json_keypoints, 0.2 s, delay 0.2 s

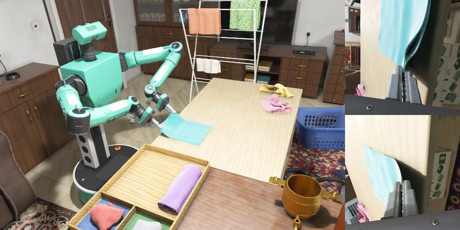R 567 -94 830, 74 14 -65, -64 -13 -76, 3. L 567 83 831, 86 -15 -49, -49 8 -87, 3. Base. Camera 1294 -1180 1668, -43 75 -51, 88 47 -7
{"right": {"points": [477.9, -111.4, 908.8, 574.4, -92.5, 839.0, 559.9, -95.4, 821.9]}, "left": {"points": [464.2, 100.9, 890.4, 561.5, 84.4, 821.2, 572.7, 82.5, 841.3]}, "base": [0.0, 0.0, 0.000]}

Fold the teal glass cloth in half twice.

{"right": {"points": [506.2, -113.2, 999.1, 592.1, -96.5, 916.4, 577.4, -99.4, 903.0]}, "left": {"points": [497.7, 97.2, 990.8, 576.8, 83.6, 900.7, 593.7, 80.8, 919.7]}, "base": [-0.2, 0.1, 0.000]}
